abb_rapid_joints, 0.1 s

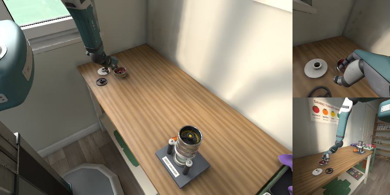R joints -46 88 82 -31 30, 436 436 63, -13 30 -95, 92 39 0, 15, tips 15 26 124, 15 68 125, 7 43 71. Torso joints 938. Camera 259 -436 718, 30 62 -72, 90 -43 0
MoveAbsJ [-46.2,87.6,82.5,-31.0,29.9], vmax, fine, tool0;
g_MoveTo 14.7;
Set_thumb [15.1,25.9,124.0];
Set_index [15.2,67.9,125.2];
Set_middle [6.7,43.5,71.4];
Set_torso [937.7];

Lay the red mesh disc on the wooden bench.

MoveAbsJ [-44.3,88.9,76.9,-26.6,29.9], vmax, fine, tool0;
g_MoveTo 14.5;
Set_thumb [15.3,26.4,124.0];
Set_index [15.2,66.9,125.2];
Set_middle [5.7,43.6,72.7];
